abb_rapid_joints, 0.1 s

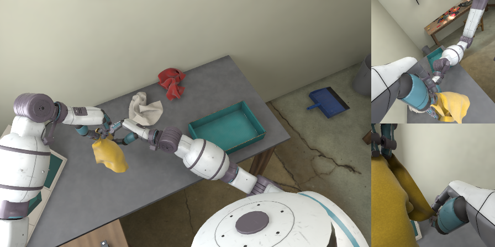R joints 56 13 -32 101 40 -32 40, 791 142 921, 21 87 -44, 90 0 43, 0, tips 21 54 151, 31 69 155, 6 62 151. L joints 108 46 -57 93 111 -89 -46, 719 170 1104, 0 0 -100, 9 100 0, 0, tips 21 -54 151, 29 -71 154, 6 -68 153. Torso joints 400. Base. Camera 112 144 2007, 46 -24 -85, -51 -86 -4
T_ROB_R: MoveAbsJ [55.9,13.0,-32.0,101.5,39.9,-31.8,40.1], vmax, fine, tool0;
T_ROB_R: g_MoveTo 0.0;
T_ROB_R: Set_thumb [21.3,54.5,150.7];
T_ROB_R: Set_index [31.0,68.7,154.6];
T_ROB_R: Set_middle [5.7,62.3,150.6];
T_ROB_L: MoveAbsJ [108.4,46.0,-57.4,93.1,110.7,-89.3,-45.8], vmax, fine, tool0;
T_ROB_L: g_MoveTo 0.0;
T_ROB_L: Set_thumb [21.1,-53.6,151.0];
T_ROB_L: Set_index [29.2,-70.9,153.8];
T_ROB_L: Set_middle [6.3,-68.2,153.0];
Set_torso [399.8];
Set_base [0.0,0.0,0.0];

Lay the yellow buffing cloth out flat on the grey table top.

T_ROB_R: MoveAbsJ [56.0,12.8,-31.3,102.7,37.7,-35.0,41.2], vmax, fine, tool0;
T_ROB_R: Set_thumb [24.4,71.8,143.0];
T_ROB_R: Set_index [28.8,52.2,147.5];
T_ROB_R: Set_middle [5.8,61.4,150.2];
T_ROB_L: MoveAbsJ [108.3,46.1,-57.4,93.2,110.7,-89.3,-45.9], vmax, fine, tool0;
T_ROB_L: g_MoveTo 0.2;
T_ROB_L: Set_thumb [24.0,-71.5,144.0];
T_ROB_L: Set_index [29.3,-56.6,148.4];
T_ROB_L: Set_middle [6.7,-64.4,150.9];
Set_base [0.0,-0.1,0.0];
